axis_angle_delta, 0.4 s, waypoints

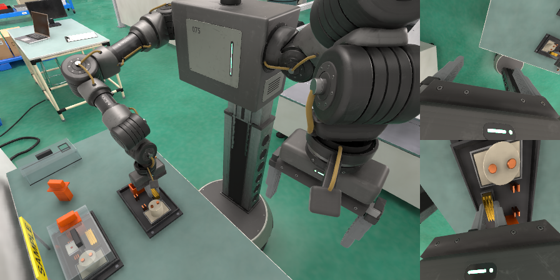R 430 -23 35, 0 0 -100, 100 -10 0, 17. L 422 455 406, 0 0 -100, 0 -100 0, 110. Base. Camera 662 484 719, -55 -52 -65, -68 74 -2

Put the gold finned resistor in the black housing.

right position: 0.0 0.0 0.0; rotation: -0.32 0.95 -0.02 0.5; gripper: 3.0
left position: 0.0 0.0 0.0
base: 0.0 0.0 0.0
